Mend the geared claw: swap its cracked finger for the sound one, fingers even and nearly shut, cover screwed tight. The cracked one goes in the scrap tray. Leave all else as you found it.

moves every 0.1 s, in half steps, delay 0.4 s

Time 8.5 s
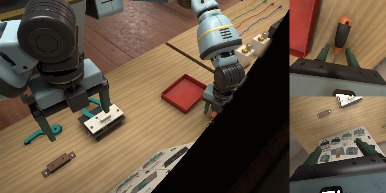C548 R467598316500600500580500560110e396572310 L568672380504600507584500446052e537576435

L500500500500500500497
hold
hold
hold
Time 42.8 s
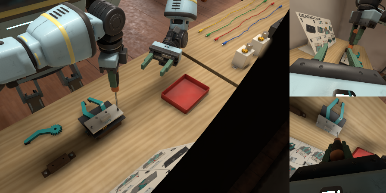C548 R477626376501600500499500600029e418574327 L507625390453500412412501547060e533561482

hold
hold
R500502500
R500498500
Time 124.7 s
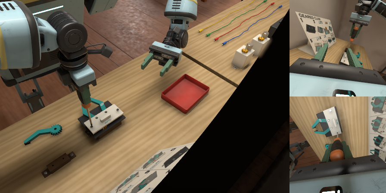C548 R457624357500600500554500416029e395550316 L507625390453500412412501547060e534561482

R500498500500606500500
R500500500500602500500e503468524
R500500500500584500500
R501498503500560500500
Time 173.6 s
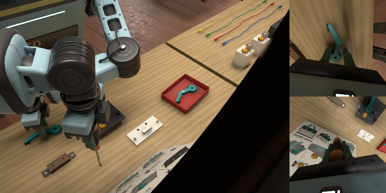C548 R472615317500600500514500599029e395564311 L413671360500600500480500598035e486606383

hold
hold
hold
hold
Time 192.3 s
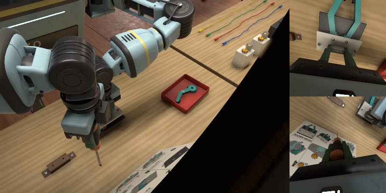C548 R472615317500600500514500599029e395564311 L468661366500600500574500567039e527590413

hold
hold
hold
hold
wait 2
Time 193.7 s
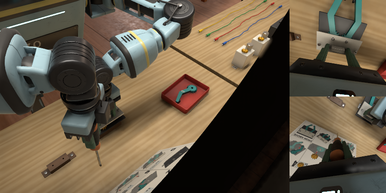C548 R472615317500600500514500599029e395564311 L468661366500600499574500567053e527591413

L500474500
L500464500500500500503
L502450501
L502436501500500500507
L503426503
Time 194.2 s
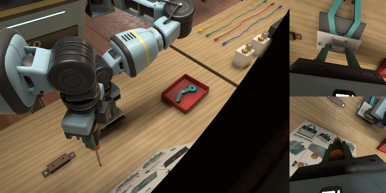C548 R472615317500600500514500599029e395564311 L468659366501600499574500567053e527590413

L503428503500500500503
L503442503e502462507
L502464501
L502486501
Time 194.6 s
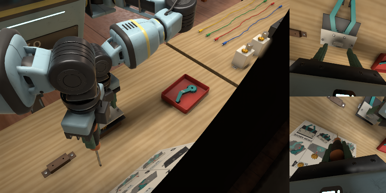C548 R472615317500600500514500599029e395564311 L468651366500600499574500567062e528584414

L500498500
hold
hold
hold
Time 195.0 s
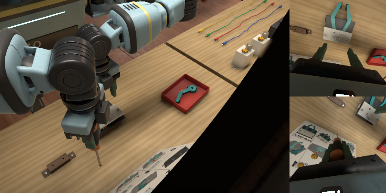C548 R471615317500600500514500599029e395564311 L469636366500600499574500567066e528577415

L498502499499498502500
L497502497498496506500
L496504494497494510500
L492508491496490513500
L490508491493486515500
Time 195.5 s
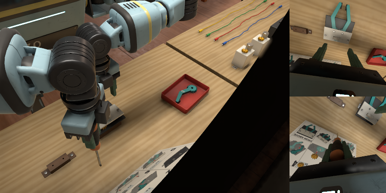C548 R472615317500600500514500599029e395564311 L469636366500600499574500567066e528577415

L489508488492484518500e512532521
L488510484491480522500
L491510482490476526500
L492510480491474529500e516546535
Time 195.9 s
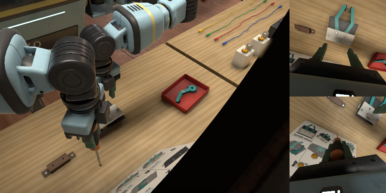C548 R472615317500600500514500599029e395564311 L467637365493600496569508571066e530579417

L495508477490472530500
L500508475487468534500e514552547
L506506475487464534500
L514506477488460536500e511552558
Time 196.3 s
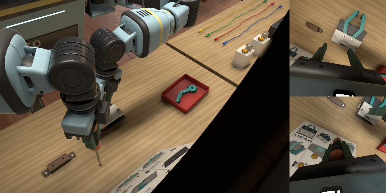C548 R472615317500600500514500599029e395564311 L465639361477596487555524580066e532586422

L522504476488458536500
L533504477488456536500e505550569
L543504478488454536500
L554506484486452536500e500544580
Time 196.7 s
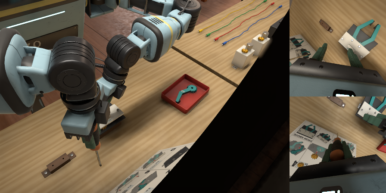C548 R472615317500600500514500599029e395564311 L466641356460587471525541588066e535596431

L564506491486452536500
L572508498487452534500e493530586
L580506505488452532500
L586508513486452529500e489514587
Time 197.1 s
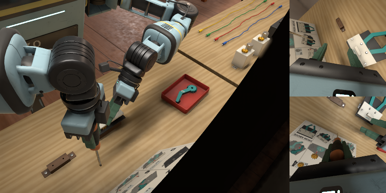C548 R472615317500600500514500599029e395564311 L474642351451571449483550585066e536606445

L592506521485454527500
L593506532486456525500e483496585
L594500541485458520500
L590500548486462519500
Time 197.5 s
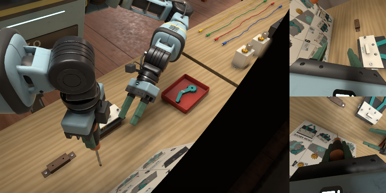C548 R472615317500600500514500599029e395564311 L487643351457556429447548570066e535612463

L582496552486468517500
L575490555486472512500
L566486557486476510500
L555484558486480510500e486456550
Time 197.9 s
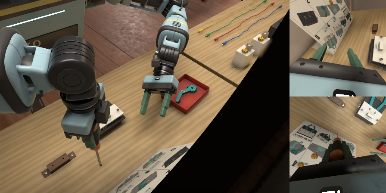C548 R472615317500600500514500599029e395564311 L510644359477539411418541539066e532611482

L544480554487486508500
L530480550487492508500
L521474545487496508500
L511478539491500510500
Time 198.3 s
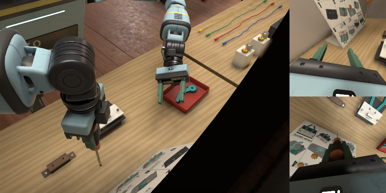C548 R472615317500600500514500599029e395564311 L525641371492528404408536518066e529602495

L500476534491506508500e499442504
Re500500500 L489476528491510508500e504440493
L480474523493512510500
L477472518493514510500e506444481
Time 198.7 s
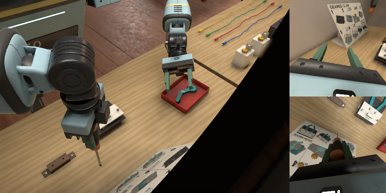C548 R472615317500600500514500599029e395564311 L531637381496519402406531510066e527590502

L472486514494516513500e509456473
L467480510496518513500
L465482510498520514500e509462471
L464484507498520514500e510466468
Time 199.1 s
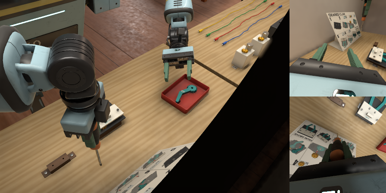C548 R472614317500600500514500599029e395563311 L529631387488512401404525515066e528577502

L465490505498518514500e510474468
L465492505498518514500
L467486504498516512500e507478471
L471492505501516511500
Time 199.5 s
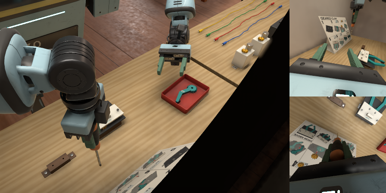C548 R471615317500600500514500599029e395564311 L523628389476508403405517525066e529568496

L473494504501514511500e507486473
L478496503499512508500
L482496503499510508500e504492482
L487496502500506506500
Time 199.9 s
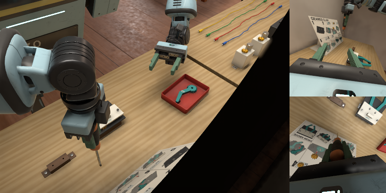C548 R472615317500600500514500599029e395564311 L514625391461503408408507539066e531563490

L491498501501504504500
L496498501
hold
L500500500
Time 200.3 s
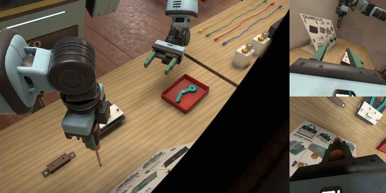C548 R472615317500600500514500599029e395564311 L510624391454501411411502546066e532561485

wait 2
R494502517500494500500
R489504534500486500500
R481506553500478500500
R474506567500472500500
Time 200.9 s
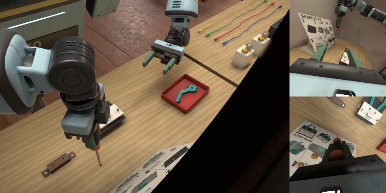C548 R472615317500600500514500599029e395564311 L509624392453500412412500547066e532561484

R471508577500468500500e490492497
R472508575502466501500
R472508573502466501500
R475510572501468503500
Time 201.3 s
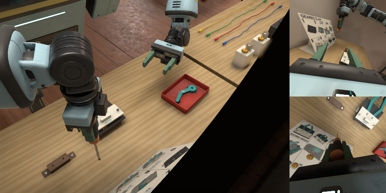C548 R469616323500600500505500600029e393564310 L509624392453500412412500547066e532561484

R474508569500470500500
R475512564500474500500
R480514555500480500500e509498505
R488514538502486501500
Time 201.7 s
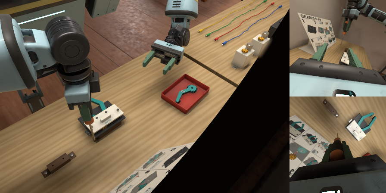C548 R463618339500600500480500598029e392564310 L509624392453500412412500547066e533561484

R493514521502492501500
R496516507
R497512503
R497508503
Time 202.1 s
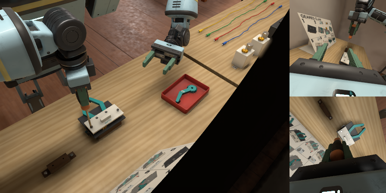C548 R458620353500600500462500592029e394564311 L509624392453500412412500547066e533561484

hold
hold
hold
R501498503
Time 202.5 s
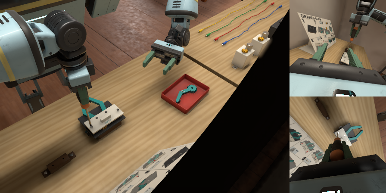C548 R457623356500600500458500591029e394565311 L509624392453500412412500547066e533561484

R503500505
R503502503
hold
R502502501
hold
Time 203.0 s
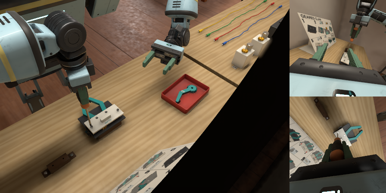C548 R457623357500600501458499591029e395566311 L509624391453500412412500547066e533561484

hold
hold
R498500499
hold
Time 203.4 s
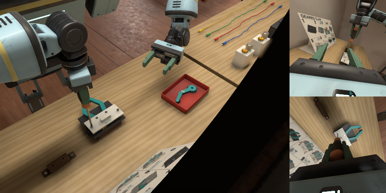C548 R457624357500600501458499591029e395566311 L509624391453500412412500547066e533561484

R498502499
R500504500
R500506500
R498508499
R498506499
R498504499
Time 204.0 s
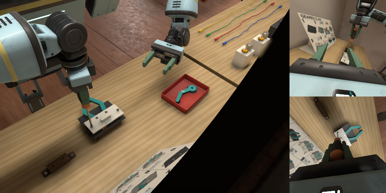C548 R457624357500600501458499591029e395566311 L509624392453500412412500547066e533561484

hold
hold
R503504499499518502500
R501504498499540502500
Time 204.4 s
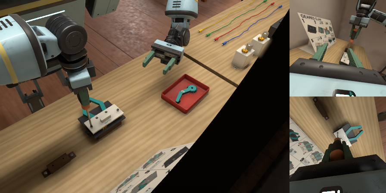C548 R457625357500600501458499591029e395567311 L509624392453500412412500547066e533561484

R498504499498564499500e499488502
R498504499498582499500
R499506497500590500500e501484504
R499506497500590500500
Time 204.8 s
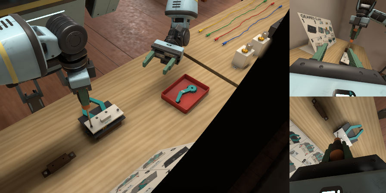C548 R457625357500600501467499594029e395567311 L509624392453500412412500547066e533561484

R499506497500590500500
R501504498499592502500e502484507
R501504498499592502500
R499504497500592500500
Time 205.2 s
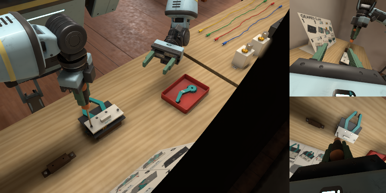C548 R457625357500600500517500598029e395564311 L509624392453500412412500547066e533561484

R497506501498590499500e500480506
R498506499500592500500
R500506500499592502500
R500506500499592502500e501480509
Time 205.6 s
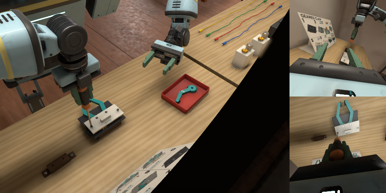C548 R457625357500600501575499566029e395561312 L509624392453500412412500547066e532561484

R498506499500590500500
R498506499500590500500
R497506501500592500500e501478511
R497506501500592500500
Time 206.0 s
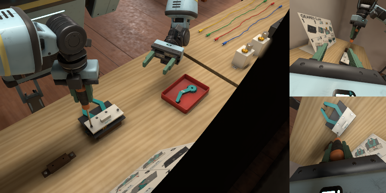C548 R457625357500600500600500497029e394557313 L509624392453500412412500547066e533561484

R499504502500592500500
R499504502500590500500e502476513
R500504500500590500500
R500504500500592500500
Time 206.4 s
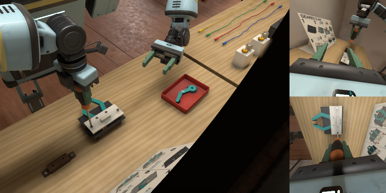C548 R457625357501600500576499435029e394552315 L509624392453500412412500547066e533561484

R500504500500592500500e503474518
R500504500500590500500
R498504499500590500500
R498502499500590500500e503472522
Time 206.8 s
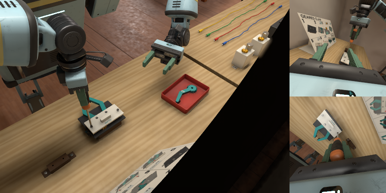C548 R457625357501600499527499404029e394547318 L509624392453500412412500547066e533561484

R498502499500592500500
R502502501499588502500e507482519
R502502501499572502500e504498506
R503502499499552502500
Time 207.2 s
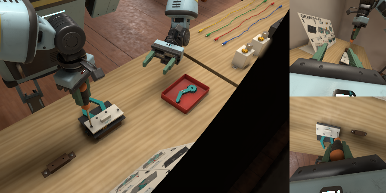C548 R457625357500600500454500411029e394542321 L509624392453500412412500547066e533561484

R499502497500528500500
hold
hold
hold
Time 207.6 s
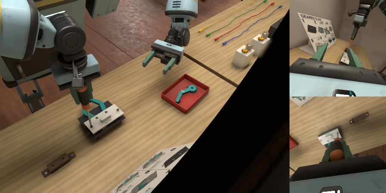C548 R457626357500600500415500447029e395538324 L509624392453500412412500547066e533561484

R500500500
R498496499
R498492499
R498490499
hold
R501496503
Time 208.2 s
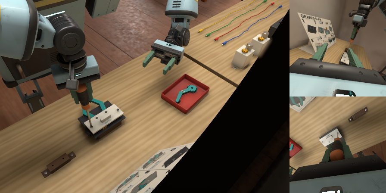C548 R457626357500600500409500459029e394538325 L509624392453500412412500547066e533561484

hold
R500500500
hold
hold
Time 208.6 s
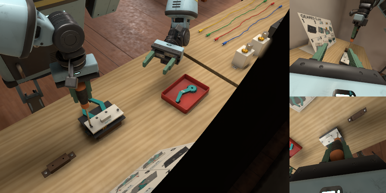C548 R456624357500600500409500458029e394537325 L509624392453500412412500547066e533561484

R500500500500478500500
R500500500500452500500
R501500498500426500500
R502498501500408500500
R500500500500398500500
R500500500500394500500e500528481
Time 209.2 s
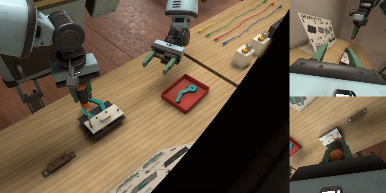C548 R456624357500600500410500457029e394538324 L509624392453500412412500547066e533561484

R501500498500396500500
R501500498500396500500
R498500499500394500500
R498498499500394500500e500524487
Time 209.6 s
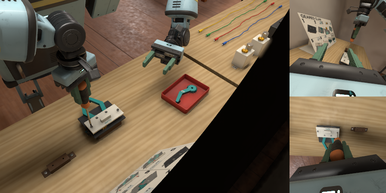C548 R457624357500600499458499409029e394544320 L509624392453500412412500547066e533561484

R500498500500394500500
R502500501500396500500
R500502500500396500500e502524492
R501500498500394500500
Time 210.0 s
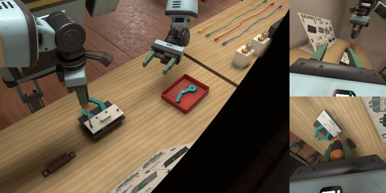C548 R457624357500600499534499406029e394550316 L509624392453500412412500547066e533561484

R502500501500394500500
R504500501499394502500e506518496
R504500501499394502500
R502500501500396500500
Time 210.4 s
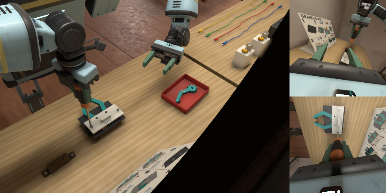C548 R457624357501600500586499448029e394556314 L509624392453500412412500547066e533561484

R499500502500394500500e502520494
R500500500500394500500
R500500500500394500500
R502500501499394502500e503514497
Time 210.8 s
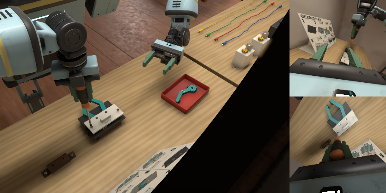C548 R457624357500600500594500534029e395560312 L509624391453500412412500547066e533561484

R500498500500394500500
R499498502500398500500
R497500501500416500500
R500500500500440500500
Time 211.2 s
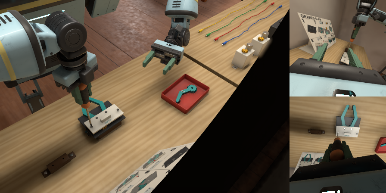C548 R457624357500600500551500586029e395565311 L509624392453500412412500547066e533561484

R500500500500466500500e502498501
hold
hold
hold
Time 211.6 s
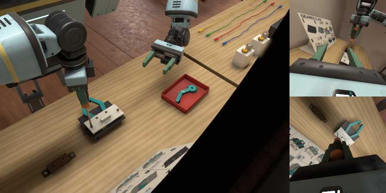C548 R457624357500600500472500596029e395568310 L509624392453500412412500547066e533561484

hold
R501502498
R501504498
R501506498
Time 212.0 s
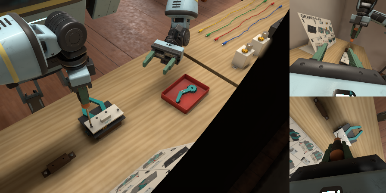C548 R457624357500600500458500591029e395568310 L509624392453500412412500547066e532560484

R500506500
R500506500
R500506500
R500506500
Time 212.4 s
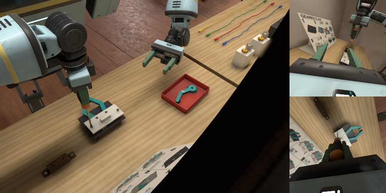C548 R457624357500600500458500591029e395568310 L509624392453500412412500547066e532561484

hold
hold
R500504500498522499500
R501502498498546499500
